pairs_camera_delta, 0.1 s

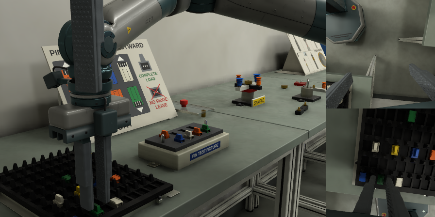R -114 151 643, 0 97 25, 67 -18 72, 23. L -101 -12 290, 0 97 25, -46 22 -86, 128. Base. Camera 344, 0 -97 -24

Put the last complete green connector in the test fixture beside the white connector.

R: position x=+0 y=+12 z=+3 rotation rx=+0.0 ry=-0.4 rz=-0.2 | L: position x=+0 y=+0 z=+0 | base forward=+0 left=+0 turn_left=+0.0
